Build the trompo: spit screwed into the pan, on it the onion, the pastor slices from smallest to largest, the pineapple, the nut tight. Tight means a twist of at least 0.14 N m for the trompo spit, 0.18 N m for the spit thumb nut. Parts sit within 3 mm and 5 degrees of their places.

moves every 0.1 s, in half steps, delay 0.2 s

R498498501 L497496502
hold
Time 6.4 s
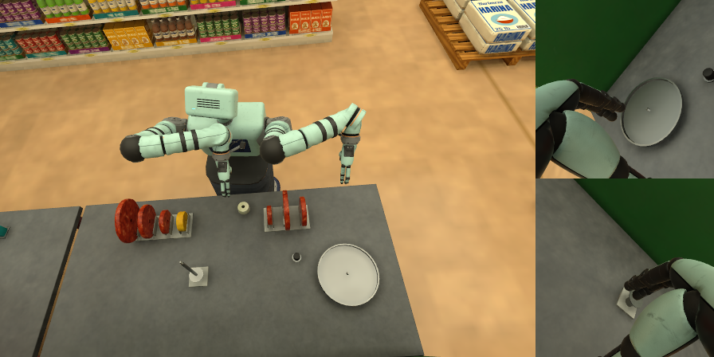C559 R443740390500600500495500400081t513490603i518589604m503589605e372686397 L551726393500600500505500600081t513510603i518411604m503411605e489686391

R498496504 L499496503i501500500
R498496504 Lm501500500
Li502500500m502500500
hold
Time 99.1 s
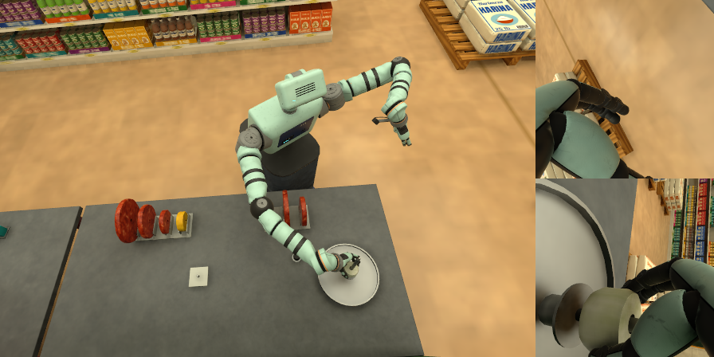C559 R559791318541582460569501573051t513509605i520575607m505571605e474746367 L625753452529580552453464581075t513504604i520417606m505417605e626716518

Rt499504500m500496500
Rt500499500i500501500m500501500
Rt500499500i500502500m500501500
Rt500498500i500503500m500502500
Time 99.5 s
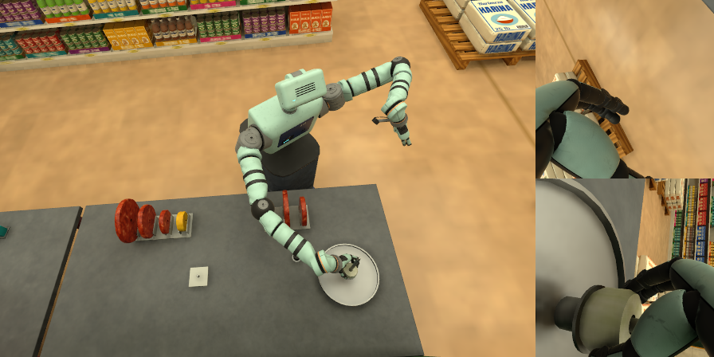C559 R559795318541582460569501573052t513508605i520575607m505571606e475748367 L625753452529580552453464581075t513504604i520417606m505417605e626716518

Rt500498500i500503500m500502500
Rt500493500i500505500m500507500
Rt500486500i500507499m500513500
Rt500487499i500507498m500512500
Ri500506498
hold
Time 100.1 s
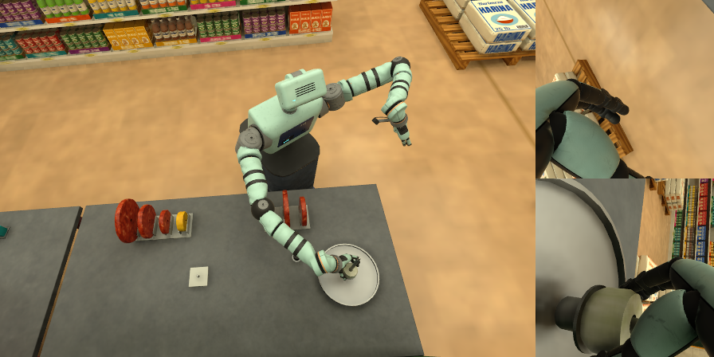C559 R559795318540582460569501573069t513500605i520582607m505580606e475749367 L625753452529580552453464581075t513504604i520417606m505417605e626716518

Ri500503499
Rm501501500
hold
Ri500499500
Ri500498501
hold
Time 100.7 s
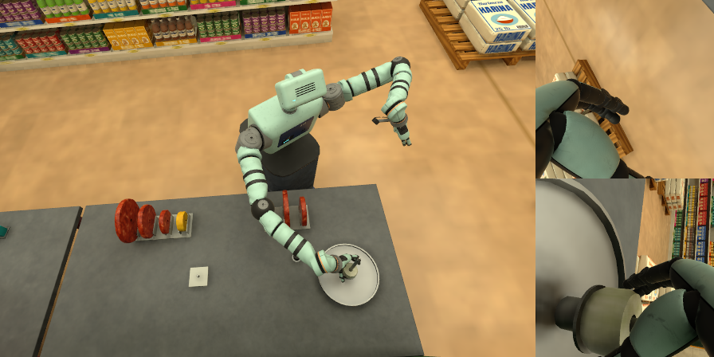C559 R559795318540582460569501573081t513492604i520588604m506588606e475748367 L625753452529580552453464581075t513504604i520417606m505417605e626716518

hold
R493490507
R489480512
R482464520e472474495
R473452524
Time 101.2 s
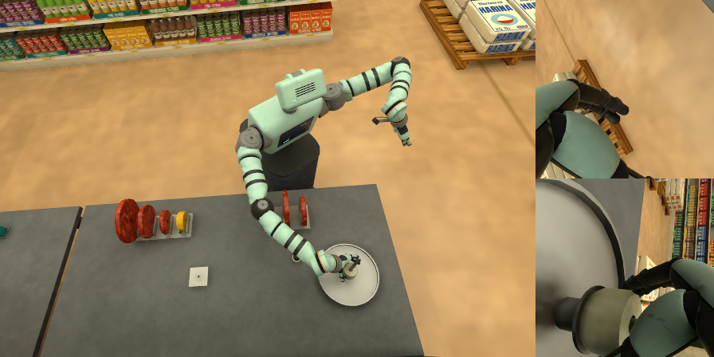C559 R559794318540582460569502572081t513492604i520587605m506588606e474748367 L625753452529580552453464581075t513504604i520417606m505417605e626716518

R462450529504500499500
R448456534509500499500
R428462533514502500500
R409470534520504501500t500505500i500498500m500498499
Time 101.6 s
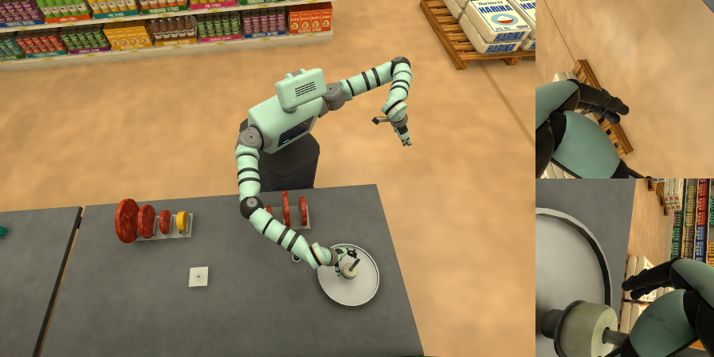C559 R553786323540582460569501572081t513492604i520587605m506588606e463741365 L625753452529580552453464581075t513504604i520417606m505417605e626716518

R399476536524506503500t500511500i500492500m500493499
R393480535526506509500t500514501i500489500m500489500
R392482533526508513500t500513500i500489499m500487500
R394482530527510518500t500512500i500489500m500488500
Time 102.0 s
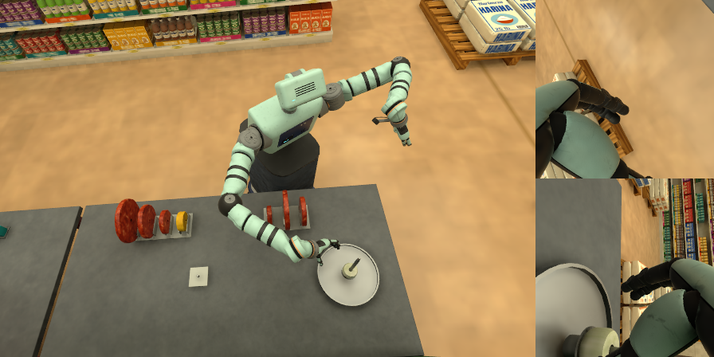C559 R535779330539587470572492569074t513497604i520583606m506585605e443736367 L625753452529580552453464581075t513504604i520417606m505417605e626716518

R394482527527510525500t500504500i500495500m500489500
R393484525527510532500t500504500i500495500m500495500
R394484522528510541500t500499500i500499500
R396486518529508548500t500504500i500497500m500499500
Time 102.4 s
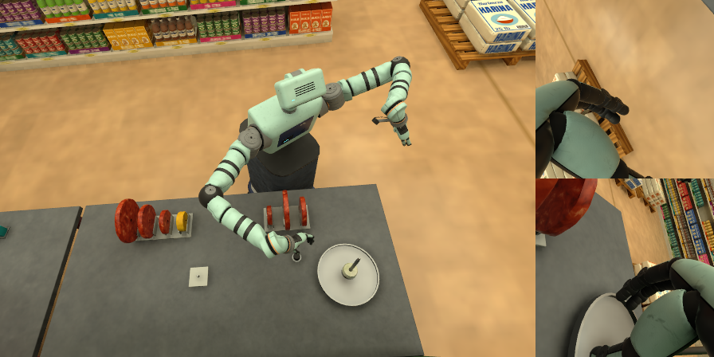C559 R511776337525596485578490561046t513511604i520570605m506570605e427730374 L625753452529580552453464581075t513504604i520417606m505417605e626716518

R401488515525504553500t500501500m500498500
R409490512523502555500t500503500i500498500
R434492509518500544500t500510499i500495500m500495499
R460494506513498530500t500502500i500499500m500499500
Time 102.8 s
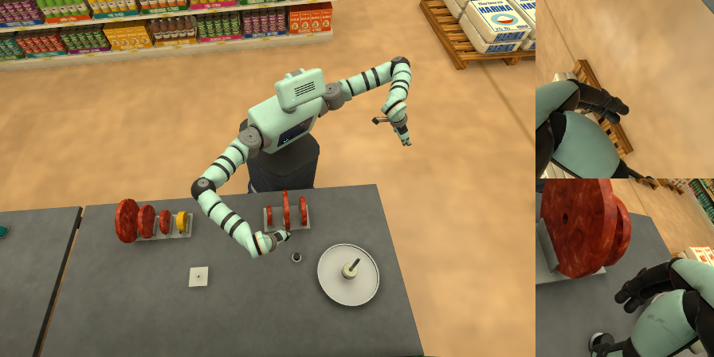C559 R487774342491600503583506556042t513513605i520567605m506567605e422726377 L625753452529580552453464581075t513504604i520417606m505417605e626716517

R481496504507498517500t500498500
hold
hold
hold
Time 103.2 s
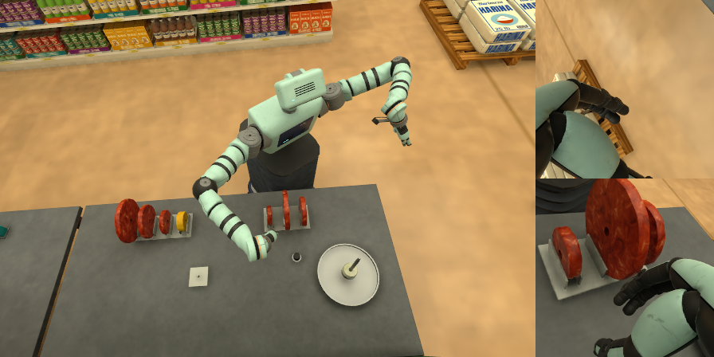C559 R476773343469594513580519557036t513516604i520565605m506564605e424724376 L625753452529580552453464581075t513504604i520417606m505417605e626716517

hold
hold
R498498501
R500498500
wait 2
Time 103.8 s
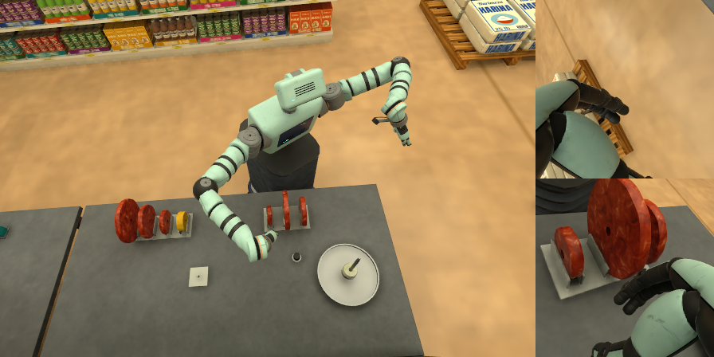C559 R476773343468594513579519558039t513514604i520565605m506565605e425724376 L625753452529580552453464581075t513504604i520417606m505417605e626716518

hold
R498490504 L498492504
R498476504e503488501 L498478504e497486499
R499462506499500498500e504480502 L498460504499500498500e496470501
R499448506e504474502 L496448505e493458500
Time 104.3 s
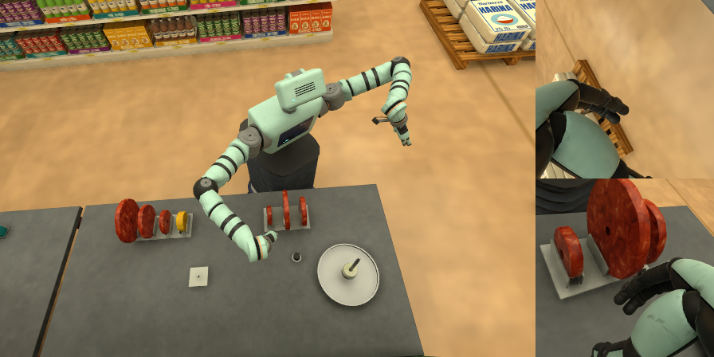C559 R476773343468594513579519558039t513514604i520565605m506565605e425724376 L625752452529580552453464581075t513504604i520417606m505417605e626716518

R496452505e507474500 L496454505e494460499
R499466503e510474500 L499464503e497464499
R500462500e513468501 L501462502e494460499
R500466500e511470502 L500466500e496462501
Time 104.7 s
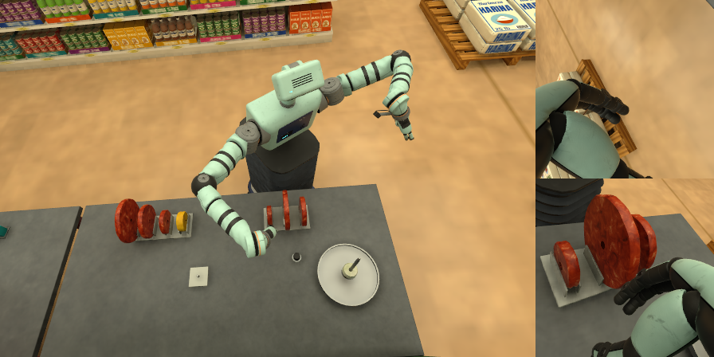C559 R476763344469594512580519558039t513514604i520565605m506565605e425718377 L625743452530580552453465581075t513504604i520417606m505417605e624708518

R501466502e510470500 L500466500e496464498
R499462503e511466502 L498462501e494460499
R499464503e511470502 L499462503e494460499
R500466500e513470501 L501466502e494462499
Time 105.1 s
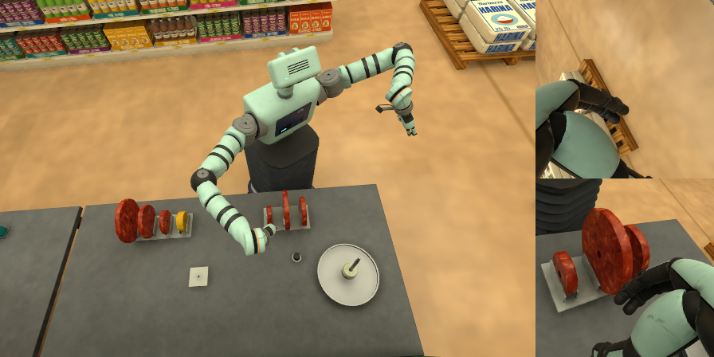C559 R476755343469594513580519558039t513514604i520565605m506565605e426711378 L625735452529580552453464581075t513504604i520417606m505417605e623699519

R501472502e514474500 L500472500e496466498
R501486502501500502500e512484499 L502486499e498476497
Re510494498 L500496500501500502500
hold
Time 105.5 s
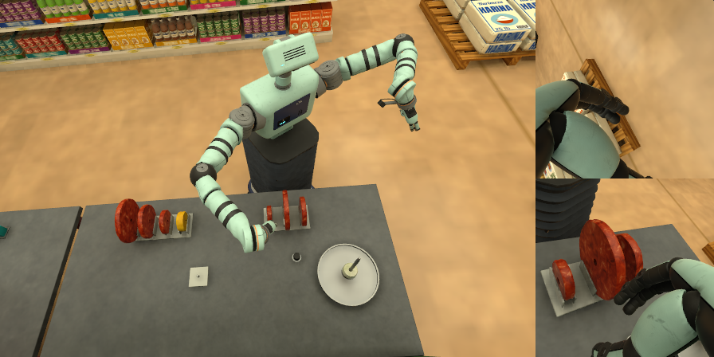C559 R476748343468594513580519558039t513514604i520565605m506565605e428704379 L625728452530580552453465581075t513504604i520417606m505417605e622690519

hold
L499496503
hold
R499502513495500503500
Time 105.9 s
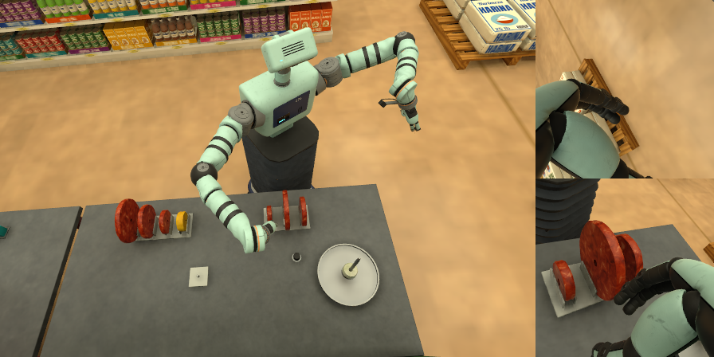C559 R476749343468594513579519558039t513514604i520565605m506565605e429704379 L625728451529580553453463581075t513504604i520417606m505417605e622688519

R501514526487500509500
R500534549475504517500
R501554575465512524500
R501566589469524514500
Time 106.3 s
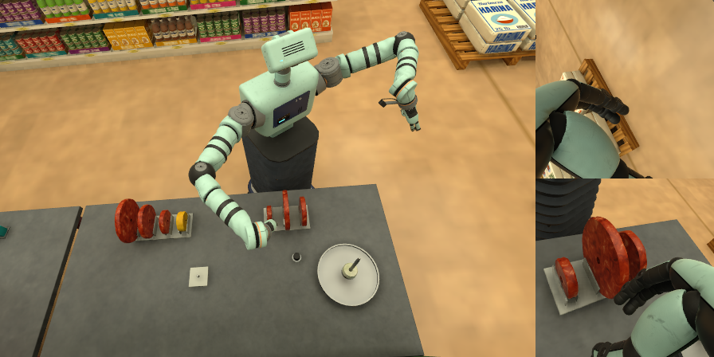C559 R476750346465593509579525557039t513514604i520565605m506565605e426704380 L625728452529580553453464581075t513504604i520417606m505417605e622688519

R503570595476538497500
R507568598484544480500
R508564596488544469500
R509550579491536470500
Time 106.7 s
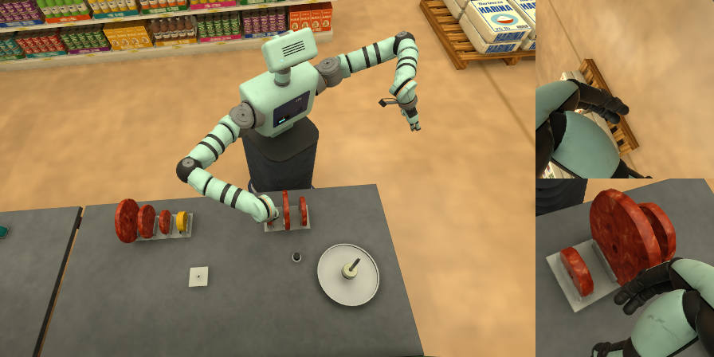C559 R476765363455589495583544534039t513513604i520566605m506565605e413705386 L625728452529580553453464581075t513504604i520417606m505417605e622688519

R507532556494524477500
R504516531498512487500
R501504512
R499500503502502499500
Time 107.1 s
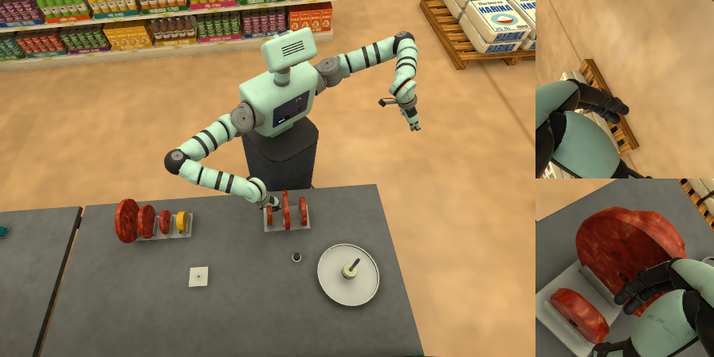C559 R479777380472596497596528507039t513513604i520566605m506565605e402704394 L625728452529580553453464581075t513504604i520417606m505417605e622688519

hold
hold
R499500503
R499508503
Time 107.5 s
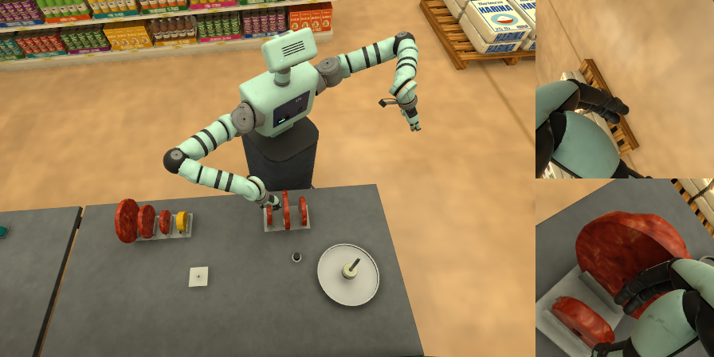C559 R479778381474596498596526505039t513513604i520566605m506565605e402704395 L625728452529580553453464581075t513504604i520417606m505417605e622688519

R499522503
R500538500
R498542501
R499538503
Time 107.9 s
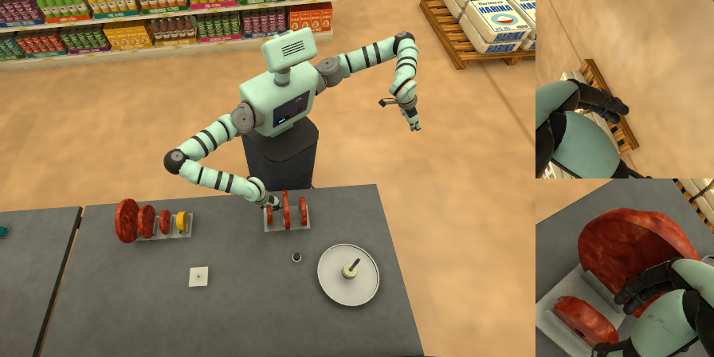C559 R479781381474597498596526505039t513513604i520566605m506565605e402706394 L625728452529580553453464581075t513504604i520417606m505417605e622688519

R499528503
R499514503
R498504501
hold
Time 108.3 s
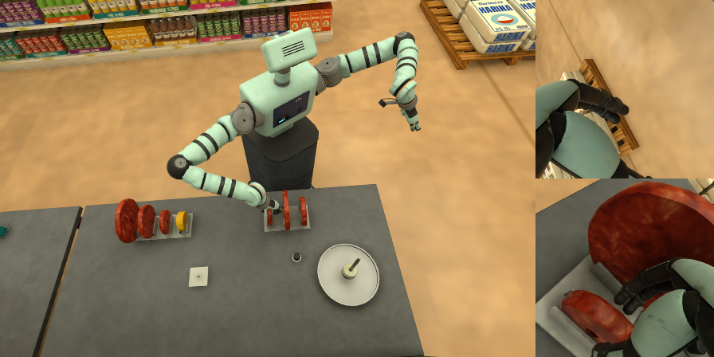C559 R479789381474597498596526505039t513513604i520566605m506565605e403710392 L625728452529580553453464581075t513504604i520417606m505417605e622688519

hold
Rt500503500i500497500m500497500
Rt500505500i500495500m500495500
hold
Rt500504500i500495500m500495500
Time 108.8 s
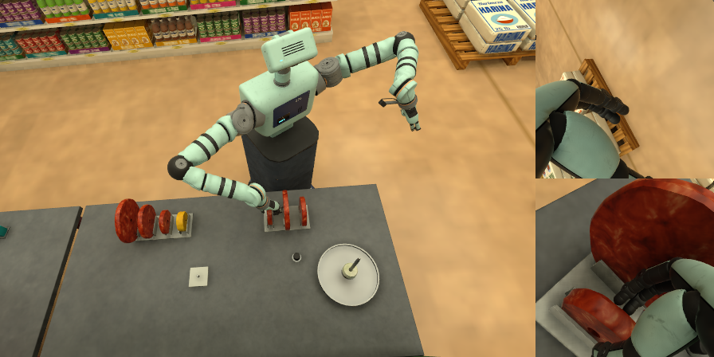C559 R479790381474596498596526505037t513515604i520564605m506564605e404711392 L625728452529580553453464581075t513504604i520417606m505417605e622688519

R499498503t500504500i500495500m500495500
Rt500504500i500495500m500495500
Rt500504500i500495500m500495500
Rt500504500i500495500m500495500
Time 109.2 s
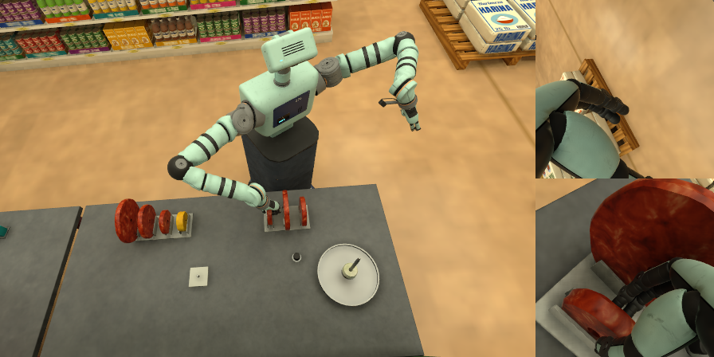C559 R479790381474596498596526505025t513520604i520558605m506557605e404711392 L625728452529580553453464581075t513504604i520417606m505417605e622688519

Rt500504500i500495500m500495500
Rt500501500i500499500m500499500
Rt500507498i500497499m499497498
Rt501514496i499495498m499494497
